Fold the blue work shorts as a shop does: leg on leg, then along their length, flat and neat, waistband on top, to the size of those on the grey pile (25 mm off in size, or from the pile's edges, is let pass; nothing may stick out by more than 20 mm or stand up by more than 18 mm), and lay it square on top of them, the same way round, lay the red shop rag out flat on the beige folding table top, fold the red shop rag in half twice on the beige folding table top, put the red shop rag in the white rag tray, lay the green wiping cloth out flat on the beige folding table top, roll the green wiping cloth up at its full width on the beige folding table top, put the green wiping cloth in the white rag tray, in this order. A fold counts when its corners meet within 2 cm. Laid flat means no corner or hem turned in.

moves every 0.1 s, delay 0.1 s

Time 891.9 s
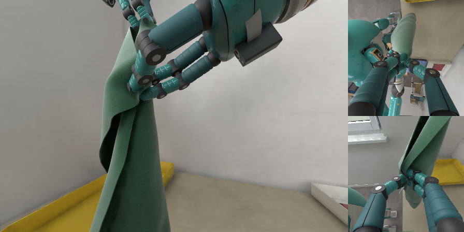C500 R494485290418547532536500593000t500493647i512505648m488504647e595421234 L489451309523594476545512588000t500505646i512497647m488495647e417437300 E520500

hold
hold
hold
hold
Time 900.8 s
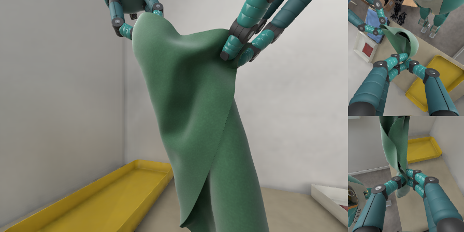C500 R518479286445570545554489583000t500492647i512506649m488505647e608426213 L488466303537591480408534483000t500504645i512496647m488497647e401436287 E520500

hold
hold
hold
hold
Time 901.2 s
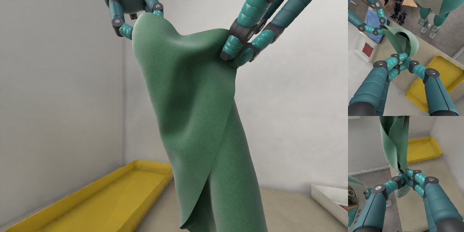C500 R518479286445570545554489583000t500492647i512506649m488505647e608426213 L488466303537591480408534483000t500504645i512496647m488497647e401436287 E520500

hold
hold
hold
hold
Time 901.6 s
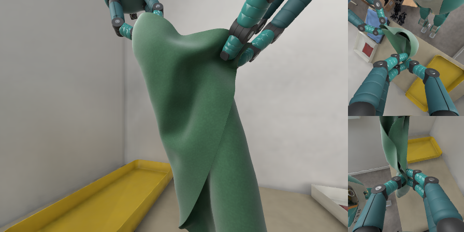C500 R518479286445570545554489583000t500492647i512506649m488505647e608426213 L488466303537591480408534483000t500504645i512496647m488497647e401436287 E520500

hold
hold
hold
hold
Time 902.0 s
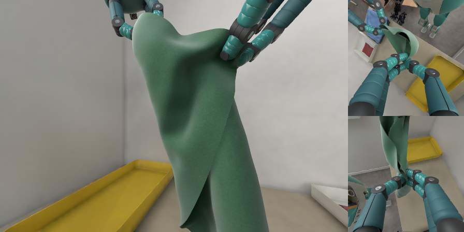C500 R518479286445570545554489583000t500492647i512506649m488505647e608426213 L488466303537591480408534483000t500504645i512496647m488497647e401436287 E520500

hold
hold
hold
hold
hold
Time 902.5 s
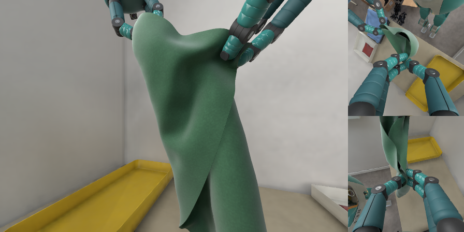C500 R518479286445570545554489583000t500492647i512506649m488505647e608426213 L488466303537591480408534483000t500504645i512496647m488497647e401436287 E520500

hold
hold
hold
hold
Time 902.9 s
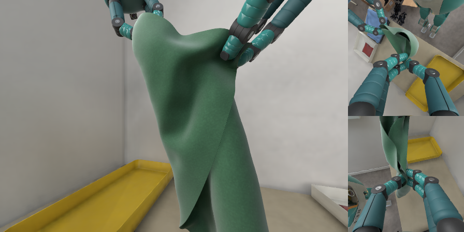C500 R518479286445570545554489583000t500492647i512506649m488505647e608426213 L488466303537591480408534483000t500504645i512496647m488497647e401436287 E520500

hold
hold
hold
hold
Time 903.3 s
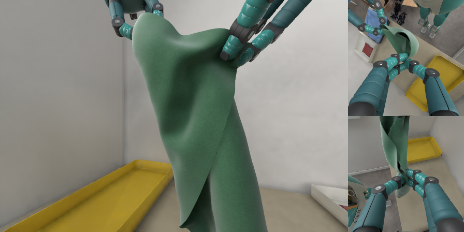C500 R518479286445570545554489583000t500492647i512506649m488505647e608426213 L488466303537591480408534483000t500504645i512496647m488497647e401436287 E520500

hold
R501498501499499499500 L501501499499497500500
R502497501 L503502498497494501500
R502496501499499498500 L504503497496491502500
R504495502499498497500 L506504496495489502500
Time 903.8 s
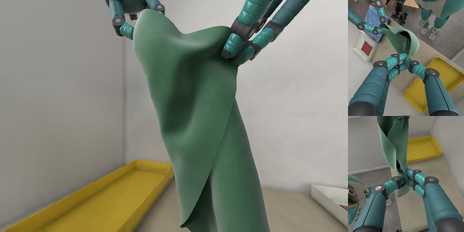C500 R519478286445571544553489584000t500492647i512506649m488505647e608426213 L489466303538590480409533476000t500504645i512496647m488497647e401436287 E520500

R504494502499497497500 L506505496495487501500
R504495502498498497500 L505505496494486501500
R504495502498498497500 L504504496494486502500
R505495501499498497500 L504504497494486502500
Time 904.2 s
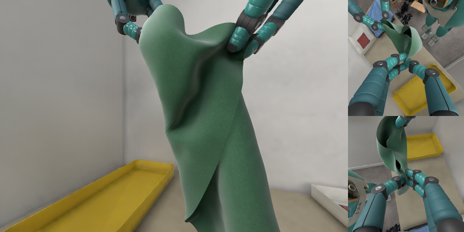C500 R520476287447575540550489586000t500492647i512506649m488505647e608426214 L492468301540590480415528456000t500504645i512496647m488498647e401436287 E520500

R506496501499498497500 L503504497494486502500
R506496501498497497500 L502503497494486502500e498496496
R505496500498497497500 L502503498495486502500
R505496500499498497500 L502503498495486502500
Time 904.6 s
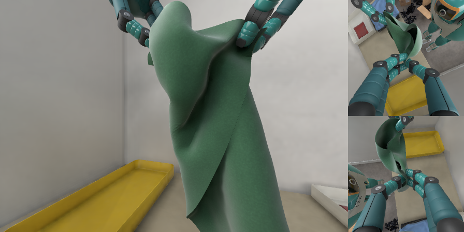C500 R523474287449578536545488588000t500492647i512506649m488505647e608427215 L493470299541589481425521437000t500503645i512496647m488498646e401435286 E520500

R505498500498498497500 L501503499494486502500
R506497500498497497500 L501502499494486502500
R506498499498497497500 L501502499494485502500
R506498499499498497500 L500502499494486502500
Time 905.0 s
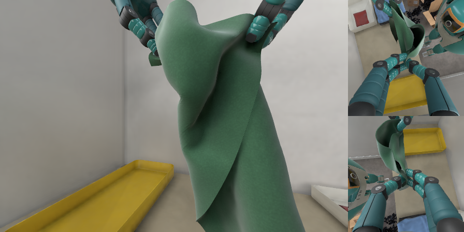C500 R525473287452581532541489590000t500492647i512506649m488505647e607427215 L494472299542589482441512420000t500503645i512496647m488498647e400434285 E520500

R506498499499498497500 L500502499494486502500
R506498498498498497500 L500501500494486501500
R507499498498498498500 L500500501495487501500
R507499499499498498500 L499500500496489502500e498495496
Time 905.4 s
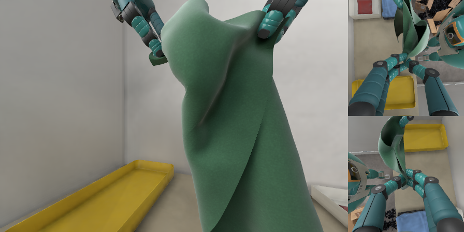C500 R528472286454584529538489592000t500492647i512506649m488505647e607427215 L494472299544588483459503409000t500503645i512496647m488498647e399434284 E520500

R507500498e502501497 L496500501
R507500497 L494501502499498500500e495502498
R506496496 L493497502
R506503498 L492504503
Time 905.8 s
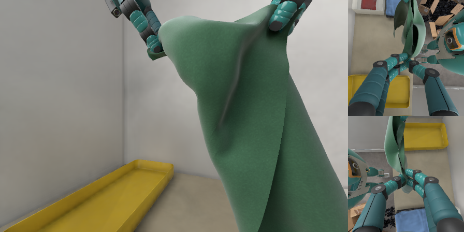C500 R531471285455585528537489592000t500492647i512506649m488505647e608427214 L492471299545588484467500406000t500503645i512496647m488498647e398432282 E520500

R503498499 L496498502
hold
hold
hold
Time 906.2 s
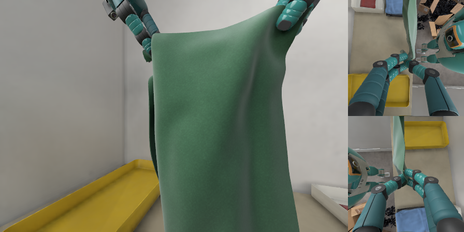C500 R535468285456585529539489592000t500493647i512505649m488505647e611424213 L494468301544588483464500407000t500503645i512496647m488498647e399430286 E520500

hold
hold
hold
hold
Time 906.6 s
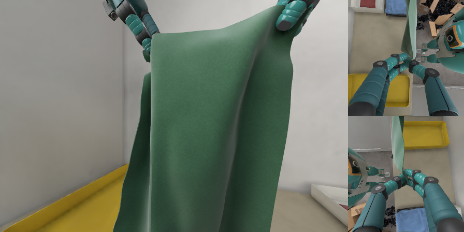C500 R535468285456585529539489592000t500493647i512505649m488505647e611424213 L494468301544588483464500407000t500503645i512496647m488498647e399430286 E520500

hold
hold
hold
hold
